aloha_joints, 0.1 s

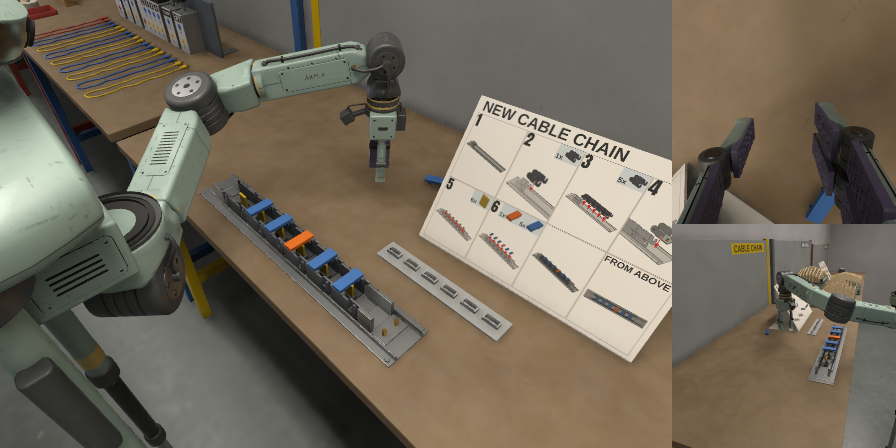R joints -50 104 81 89 -104 -100 2, 764 35 89, -1 0 -100, 69 73 0, 46. Torso joints 610. Base. Camera 185 -506 643, 47 57 -67, 75 -66 -4
[-0.866, 1.807, 1.408, 1.551, -1.811, -1.741, 0.035, 0.39, 0.610, 0.000, 0.000, 0.000]

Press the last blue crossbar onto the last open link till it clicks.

[-0.723, 1.799, 1.439, 1.356, -1.766, -1.742, 0.234, 0.39, 0.610, 0.000, 0.000, 0.000]
